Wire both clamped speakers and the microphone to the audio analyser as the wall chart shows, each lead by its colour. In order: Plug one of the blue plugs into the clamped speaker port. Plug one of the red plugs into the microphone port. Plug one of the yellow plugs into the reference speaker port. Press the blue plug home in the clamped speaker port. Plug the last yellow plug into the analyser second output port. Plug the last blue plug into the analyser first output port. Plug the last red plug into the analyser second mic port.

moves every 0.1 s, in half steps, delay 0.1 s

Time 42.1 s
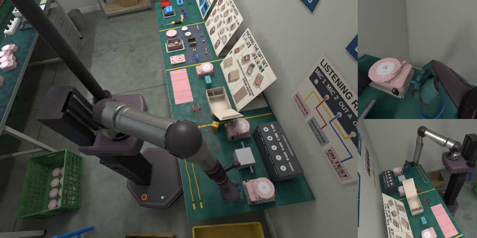C560 R546736277555583509515500401000t518536606i519554609m507543567r490541560l478540555e489610295

R504500502
R503498501
R503498501
R503498501
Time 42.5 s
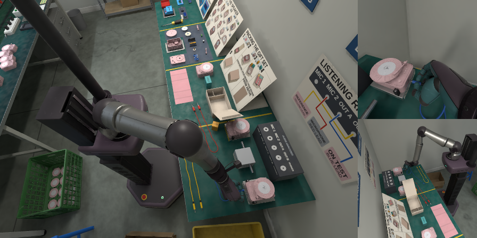C560 R547736278555583509515500401000t518536606i519554609m507543567r490541560l478540555e490610295

R503500501
R501500502
hold
hold
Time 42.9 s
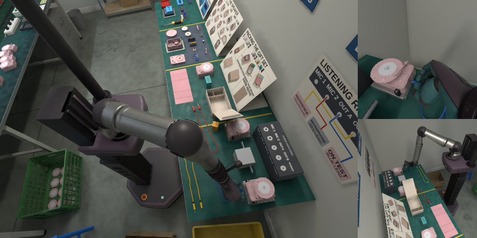C560 R548736278555583509515500401000t518536606i519554609m507543567r490541560l478540555e490610296

hold
hold
R501500502t500503499i501496498
R503500501i501495497m500501499l501501499
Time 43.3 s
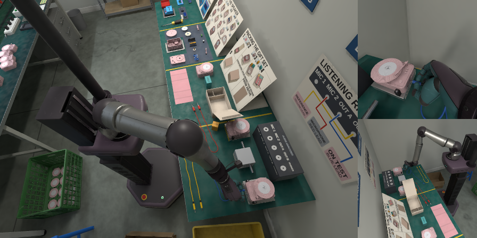C560 R548736278555583509515500401000t518536606i519554609m507543567r490541560l478540555e490610296

R506500501r500501499
R508500502
R508500502t500504498m500500499r500501498l500500499
R508502502t500505498i501494497m500500498l500501498
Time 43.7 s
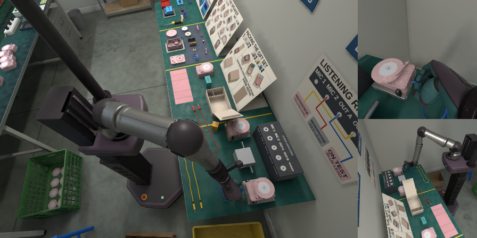C560 R549736278555583509515501401000t517536606i519554609m507544566r490542559l479541553e490611296

R508500502t501506497i502493496m500500497r500501498
R507500503t501507497
R507498503t502508497i502491495r500501499l500500499
R508498504i501491494m500501499r500500499
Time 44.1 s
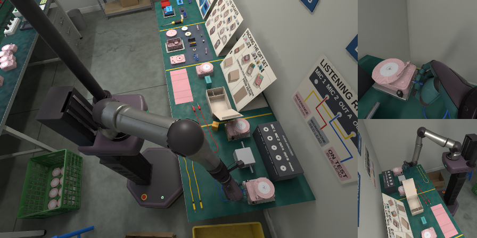C560 R550737278555583509515501401000t517536606i520554609m507544563r490543557l478542552e491611296

hold
R505498504499498498500t502508496i498491494
hold
hold
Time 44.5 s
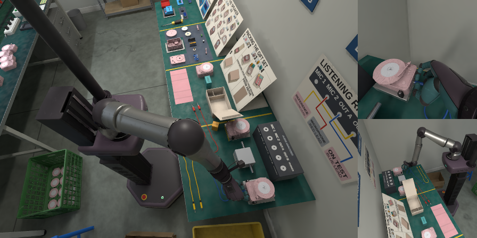C560 R550736278555583509516500401000t516537606i523554609m507545563r490543556l478542551e491611297

R499500503500500500500
hold
hold
Rt502506497i499493496
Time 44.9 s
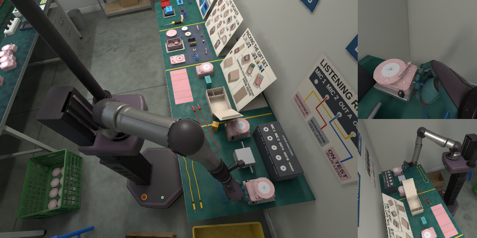C560 R551736278555583509516500401000t516537606i522554609m507545563r490543556l478542551e491611297

Rt500502499i499498499
Rt500499500i500501500
Rt500496500i501503500
Rt500494502i501505500
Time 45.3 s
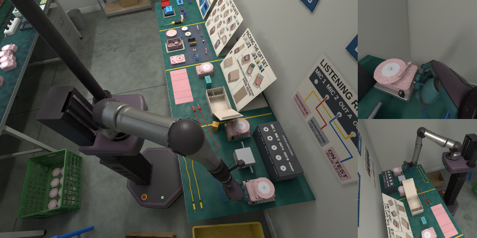C560 R551737278555583509516500401000t516536606i521555609m507545563r490543556l478542551e491611297

Rt501493501i499508499m500499505r500499502l501498502
Rt501498500i498506499m500498507r500498506l501498505
Rm500498507r500499504l500499504
Ri498501500m500500506l500499503
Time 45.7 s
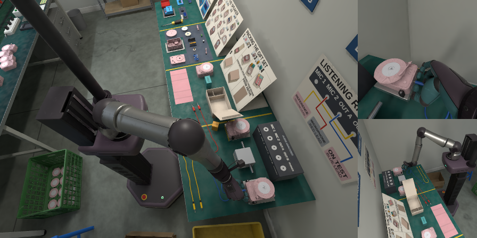C560 R551737278555583509516500401008t517530607i520563608m507544568r490541560l479540555e491611297

Ri498500500m500500504r500500502l500500502
Rm500500503
R494498499i499500500r500500502l500500502
R490498499r500500502
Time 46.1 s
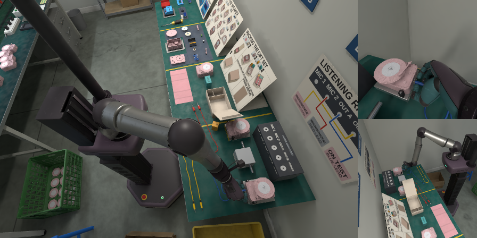C560 R551737278555583509516500401007t517531607i518563608m507543574r490541563l478540557e491611297

R486500497r500500502l500500502
R483500499r500500502
R483500499
R484500498r500499501
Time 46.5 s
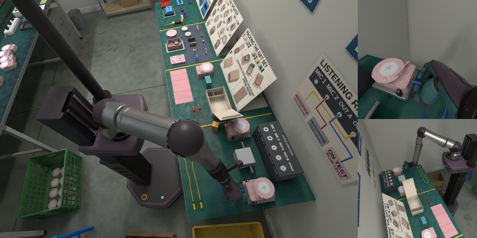C560 R549737278555583509516500401007t517531607i518563608m507543574r490541565l478539559e490611296

R489498498
hold
hold
hold
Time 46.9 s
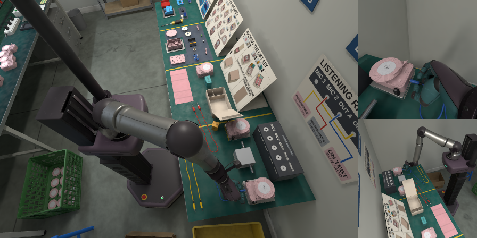C560 R547737278555583509516500401007t517531607i518563608m507543574r490540566l478539559e490611295

hold
R496500501499498503500
R491500501499498506500
R488500500498496508500
R487500499498496508500
R489500498498496508500
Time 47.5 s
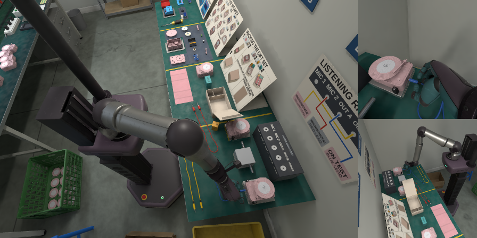C560 R546737278552585509517500402007t517531607i518563608m507543574r490540566l478539559e490610296

R489500498498496508500
hold
hold
hold
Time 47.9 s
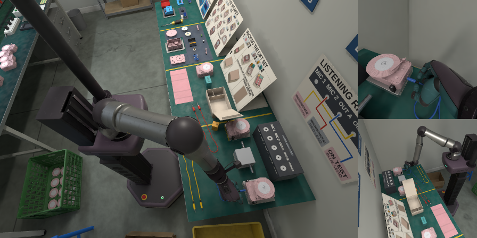C560 R544737277548587510519500402007t517531607i518563608m507543574r490540566l478539559e490609297

hold
Rt500505500i500495500
hold
Ri501495500
Ri501495500
Rt500501500i501495500
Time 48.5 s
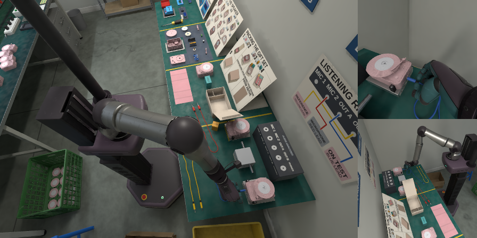C560 R544737277548587510519500402000t517535607i518558608m507543574r490540566l478539559e490609297

Rt500497500i500495500
Rt500498499i500499499
Rt500503498i500497498m500500499r500500499l501500499
Rt501505498i501496498m500500497r500500497l501500497
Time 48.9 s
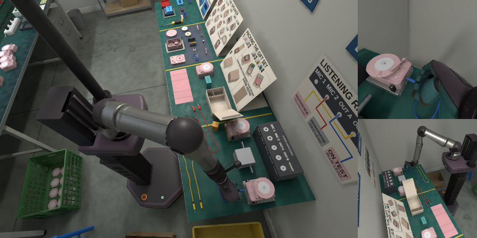C560 R544737277548587510519500402000t517534606i519554608m507543574r490540566l478539559e490609297

hold
Rm500500497r500500497l500500497
Rt500504499m500500497r500500497
Rm500500497r500500497l500500498
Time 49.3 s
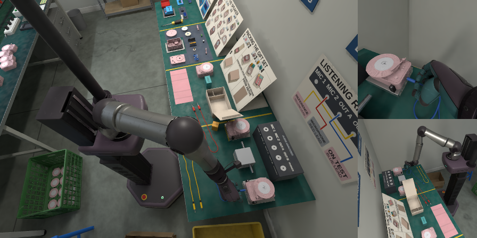C560 R544737277548587509519500402000t518536606i519554608m507543570r490540562l479540556e490609297

Rm500500497r500500497l500501498
hold
Rt500504498m500500497r500501498l500501498
hold
hold
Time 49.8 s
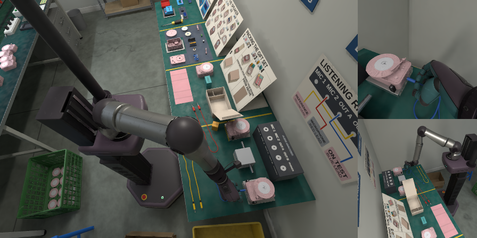C560 R544737277548587509519500402000t518536606i519554609m507543566r490540559l479541553e490609297

R499500503m500501499r499502499
R502500503
R505500504
R507498503
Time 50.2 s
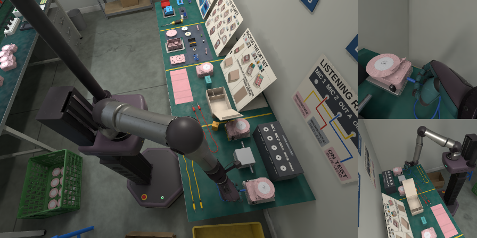C560 R544737277548587510519500402000t517536606i519554609m507544564r490542557l478541552e490609297

R508498502
R508498502
R509500503
R509500503
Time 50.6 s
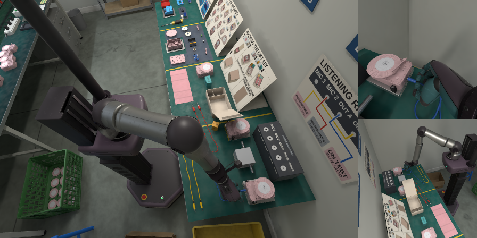C560 R545737277548587509519500402000t517537606i519554609m507544564r490543557l478541552e491609298

R509500503
R509498503
hold
hold
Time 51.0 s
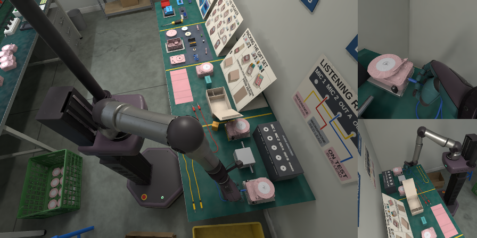C560 R546738278548587509519500402000t516536606i519554609m507544564r490543557l478541552e491609298

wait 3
Rt502506498i501493496
R504496502t502507497i501492495m500501499r500500499l500501499
R506496501
Rr500501499
R507498500
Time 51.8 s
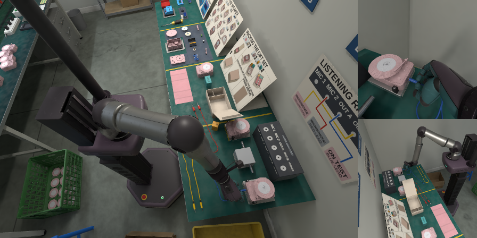C560 R546737278548587510519500402000t515536606i519554608m507545563r490542557l478542551e491609298

hold
hold
hold
R507500503
hold
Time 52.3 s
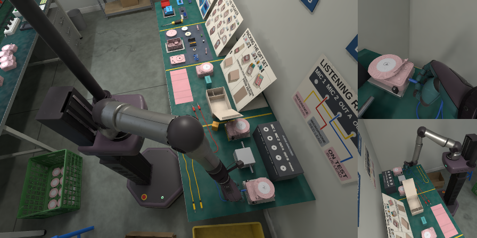C560 R547737277548587510519500402000t515536606i519554608m507545563r490543556l478542551e491609298

R508500504
hold
R508498504
hold
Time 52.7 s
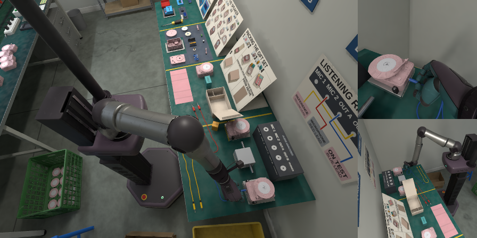C560 R547738277548587509519500402000t515536606i519554608m507545563r490543556l478542551e491610298

R509498503
hold
hold
R507498503
hold
Rt504508497m500500499
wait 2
R504498502
R502498503
R499498503
R497498502
hold
